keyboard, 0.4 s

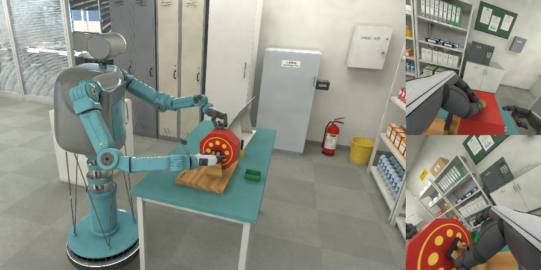R 83 578 1196, 36 21 91, 93 0 -37, 55, tips 15 -1 124, 15 94 125, 6 44 74. L 109 494 1343, 1 56 -83, -100 1 0, 0, tips 18 -36 123, 17 -52 122, 7 -44 72. Base. Camera 756, 2 37 93, 100 -4 0

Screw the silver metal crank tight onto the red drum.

R> a20 f61 w6 x1 L> z3
